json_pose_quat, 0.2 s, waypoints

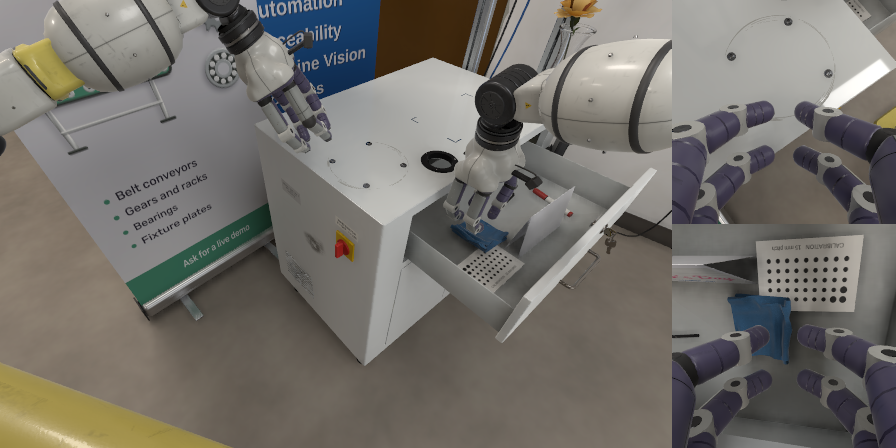R 881 -136 774, 14 -10 -98, -81 56 -18, 31, tips 29 -28 235, 29 28 234, -29 28 235, -29 -28 234. L 848 288 951, 17 -47 -87, -94 -35 0, 22, tips 30 24 234, 29 -24 235, -29 -24 235, -29 24 235. Camera 149 23 1398, 67 20 -71, 28 -96 0
{"right": {"position": [0.881, -0.136, 0.774], "rotation": [0.039, -0.464, 0.881, -0.080], "gripper": 0.031, "thumb": [0.029, -0.028, 0.235], "index": [0.029, 0.028, 0.234], "middle": [-0.029, 0.028, 0.235], "ring": [-0.029, -0.028, 0.234]}, "left": {"position": [0.848, 0.288, 0.951], "rotation": [0.148, 0.794, -0.550, 0.210], "gripper": 0.022, "thumb": [0.030, 0.024, 0.234], "index": [0.029, -0.024, 0.235], "middle": [-0.029, -0.024, 0.235], "ring": [-0.029, 0.024, 0.235]}}

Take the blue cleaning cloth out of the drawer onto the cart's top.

{"right": {"position": [0.885, -0.137, 0.737], "rotation": [0.027, -0.465, 0.884, -0.050], "gripper": 0.032, "thumb": [0.029, -0.029, 0.235], "index": [0.029, 0.029, 0.234], "middle": [-0.029, 0.029, 0.235], "ring": [-0.029, -0.029, 0.234]}, "left": {"index": [0.029, -0.024, 0.234]}}
